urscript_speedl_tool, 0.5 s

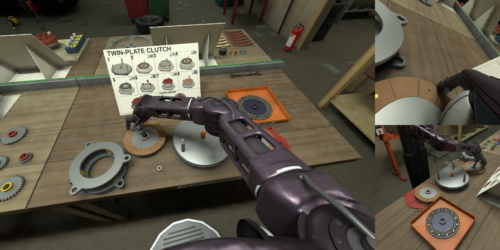R -230 556 395, 0 99 -11, -86 6 51, 75, tips 13 -3 105, 20 85 106, 5 85 106, -9 35 47, -18 35 43. Base. Head -13 52. Camera 1434, 0 79 61, 100 0 0

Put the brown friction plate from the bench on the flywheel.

speedl(in_tool([0.002, -0.005, -0.036, 0.00, -0.01, -0.02]), a=5)
rq_move(63)
set_thumb([0.000, 0.000, 0.000])
set_index([0.000, 0.000, 0.000])
set_middle([0.000, 0.000, 0.000])
set_ring([0.000, 0.000, 0.000])
set_little([0.000, 0.000, 0.000])
set_base([0.000, 0.000, 0.000])
set_head([0.00, 0.00])
